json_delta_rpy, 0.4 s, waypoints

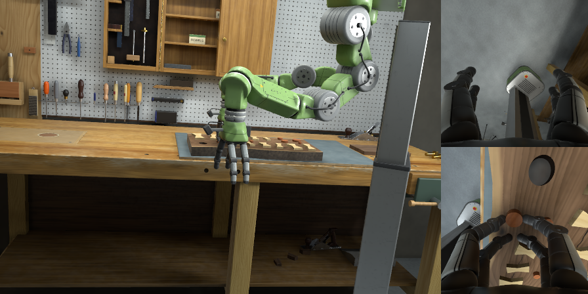R 553 -102 937, -1 0 -100, 68 -73 0, 25, tips 19 -21 147, 18 21 146, -18 12 144, -18 -12 144. L 310 480 982, -1 0 -100, 65 -76 0, 126, tips 18 74 147, 18 -74 147, -18 -74 147, -18 74 147. Base. Camera -87 1599 1315, 35 -91 -22, -92 -38 8

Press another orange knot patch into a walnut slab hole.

{"right": {"position": {"x": -0.4, "y": -0.4, "z": -1.2}, "rotation": {"roll": -0.1, "pitch": 0.1, "yaw": 0.1}, "grip": 0.34, "thumb": {"thumb_x": 0.0, "thumb_y": -9.2, "thumb_z": -0.2}, "index": {"index_x": 0.0, "index_y": 10.4, "index_z": -0.3}, "middle": {"middle_x": 0.0, "middle_y": 13.3, "middle_z": 1.5}, "ring": {"ring_x": 0.0, "ring_y": -13.3, "ring_z": 1.5}}, "left": {"position": {"x": 0.1, "y": -0.2, "z": -0.1}, "rotation": {"roll": 0.0, "pitch": -0.1, "yaw": 0.0}}, "base": {"forward": 0.1, "left": 0.1, "turn_left": 0.0}}
